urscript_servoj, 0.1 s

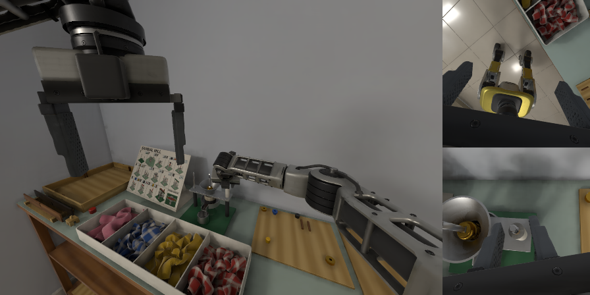R joints 85 26 -89 64 -129 72 70, 682 -227 1028, 57 -26 -78, -42 -91 0, 34. L joints 123 15 -73 85 -57 115 -97, 341 31 1315, 0 0 -100, 0 -100 0, 110. Torso joints 472. Base. Camera 129 -28 1390, 91 -28 -30, -29 -96 0
servoj([1.4916, 0.4522, -1.5464, 1.1165, -2.2570, 1.2512, 1.2197]) # right
rq_move(176) # right
servoj([2.1499, 0.2679, -1.2689, 1.4883, -0.9920, 2.0146, -1.6986]) # left
rq_move(0) # left
set_torso([0.472])
set_base([0.000, 0.000, 0.0000])

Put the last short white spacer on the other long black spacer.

servoj([1.5497, 0.4775, -1.5225, 1.1507, -2.2250, 1.3245, 1.2038]) # right
servoj([2.1502, 0.2668, -1.2691, 1.4881, -0.9920, 2.0144, -1.6981]) # left
